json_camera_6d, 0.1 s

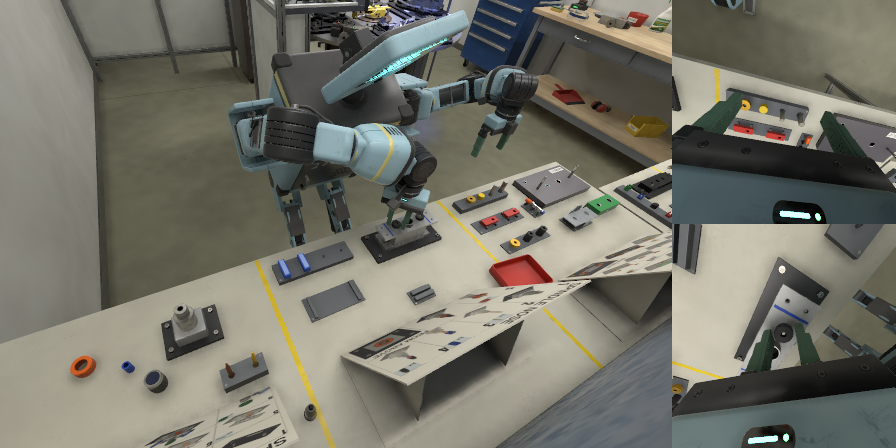R 169 -5 898, -8 67 74, -93 -31 18, 31. L 502 -248 1067, -9 68 73, 87 -29 39, 110. Base. Camera 734, 8 -68 -73
{"right": {"position": [0.169, -0.005, 0.898], "rotation": [-0.352, 0.671, -0.653, -0.933, -0.312, 0.182], "gripper": 0.031}, "left": {"position": [0.502, -0.248, 1.067], "rotation": [-0.476, -0.669, 0.570, 0.875, -0.294, 0.386], "gripper": 0.110}, "base": [0.000, 0.000, 0.000]}

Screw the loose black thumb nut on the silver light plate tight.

{"right": {"position": [0.169, -0.005, 0.897], "rotation": [0.146, 0.738, -0.659, -0.986, 0.053, -0.159], "gripper": 0.031}, "left": {"position": [0.502, -0.248, 1.067], "rotation": [-0.476, -0.670, 0.570, 0.875, -0.294, 0.385], "gripper": 0.110}, "base": [0.000, 0.000, 0.000]}
